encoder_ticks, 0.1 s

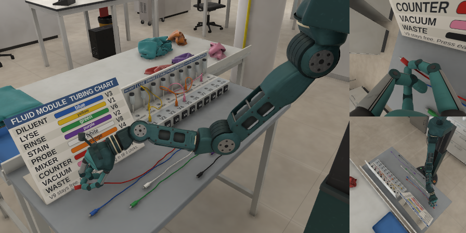R joints -46 32 71 44 -37 128, 486 519 963, 28 53 -80, -16 -79 -59, 15, tips 0 30 107, 9 5 149, -7 4 149. Torso joints 716. Base. Camera -168 782 1625, 59 -60 -54, -72 -69 0
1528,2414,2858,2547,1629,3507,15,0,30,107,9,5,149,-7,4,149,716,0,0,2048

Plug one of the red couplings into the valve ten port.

1582,2394,2964,2509,1493,3494,0,0,29,107,1,2,146,4,-1,143,716,0,0,2048
